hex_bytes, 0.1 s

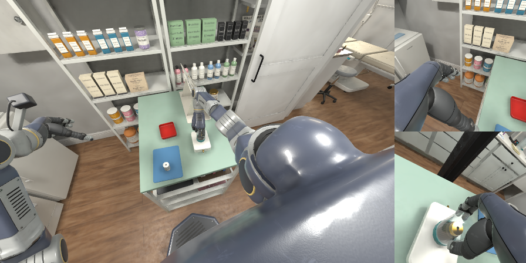R 25 647 502, 0 100 0, 1 0 -100, 49, tips 15 15 124, 24 78 125, 6 79 125, -10 43 56, -22 42 50. L -403 349 281, 29 81 51, 84 4 -54, 96, tips 15 12 123, 21 -106 124, 4 -106 125, -13 -107 122, -28 -104 102. Base. Head -36 52. Camera 760, 0 79 62, 100 0 0

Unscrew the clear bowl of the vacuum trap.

8007FE7F57FF80388F76D7FE7F17FF8038117FE800800800800800800800800800800800800800800800000800800800800800800800800800800800800800800800800800800800800
